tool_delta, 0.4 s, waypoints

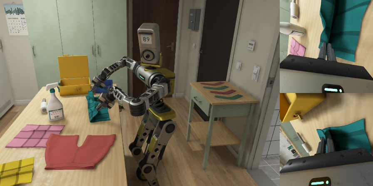R -410 678 1716, -61 78 -10, 77 62 12, 7. L -286 663 1349, -65 72 26, 76 64 11, 6. Base. Camera 746, 0 37 93, 100 -1 0

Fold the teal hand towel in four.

R501518500512500501501 L499527499512499504502 B500500500
